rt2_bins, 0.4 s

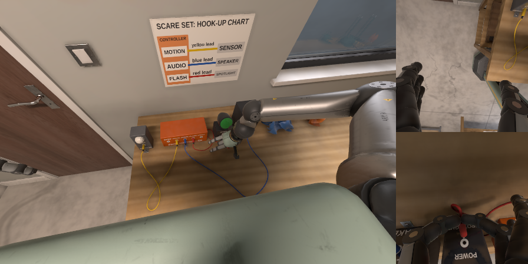R 448 -222 36, 26 5 -96, -1 100 5, 0, tips 0 -11 129, 23 85 141, 0 6 132, -23 85 141. L 306 468 336, 0 0 -100, 0 -100 0, 126, tips 0 76 145, 23 -74 147, 0 -74 147, -23 -74 147. Base. Head -10 55. Camera 124 -12 665, 56 -10 -82, -17 -99 0

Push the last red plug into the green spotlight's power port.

0 140 128 128 128 128 128 255 128 130 127 128 125 130 128 127 127 128 125 130 128 128 128 128 128 128 0 128 128 128 128 128 128 128 128 128 128 128 128 128 128 128 128 128
